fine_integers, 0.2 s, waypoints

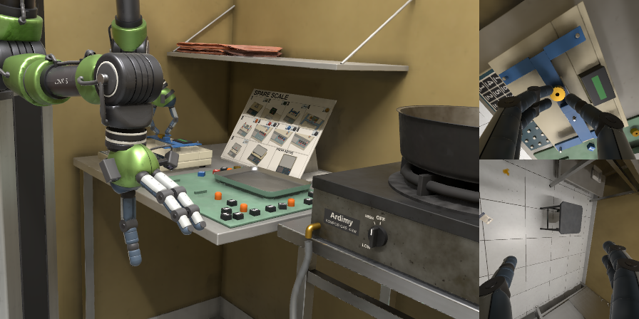R 335 -398 148, 48 -34 -81, 66 -47 59, 126, tips 0 -75 146, 12 74 147, -12 74 147. L 63 727 115, -1 0 -100, 98 21 -1, 20, tips 0 19 146, 12 -18 147, -12 -18 147. Base. Camera 498 -1076 423, -8 97 -21, 99 9 5
33478,-39772,14824,22738,11772,3821,12610,0,-7493,14555,1152,7373,14670,-1151,7372,14670,6292,72687,11481,-19758,-24338,150,1951,0,1878,14560,1151,-1752,14667,-1151,-1814,14657,0,0,0

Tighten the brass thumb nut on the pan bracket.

33511,-39726,14825,22737,11779,3822,12610,0,-7483,14560,1152,7360,14675,-1151,7360,14675,6325,72800,11584,-10120,-29697,7,2014,0,1906,14568,1152,-1804,14633,-1151,-1810,14664,-2,-12,1
